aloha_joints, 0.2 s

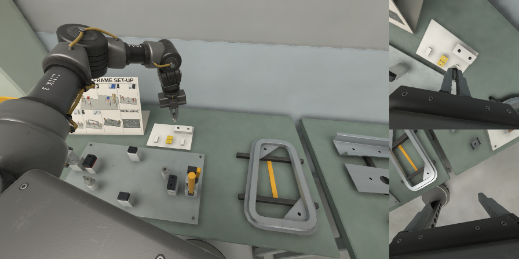R joints -6 128 10 130 -65 30 143, 344 -456 401, 0 0 -100, 0 -100 0, 110. L joints 94 33 -113 76 -70 8 -10, 602 325 168, 1 0 -100, 59 -81 0, 11. Torso joints 829. Base. Head 22 50. Camera 122 29 720, 60 24 -77, 38 -93 0
[1.641, 0.567, -1.972, 1.325, -1.225, 0.132, -0.170, 0.10, -0.104, 2.240, 0.176, 2.274, -1.128, 0.516, 2.490, 1.00, 0.829, 0.000, 0.000, 0.000, 0.386, 0.871]

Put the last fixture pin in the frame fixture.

[1.649, 0.647, -1.933, 1.591, -1.253, 0.051, -0.001, 0.00, -0.101, 2.243, 0.176, 2.271, -1.129, 0.521, 2.487, 1.00, 0.827, 0.000, 0.000, 0.000, 0.384, 0.871]
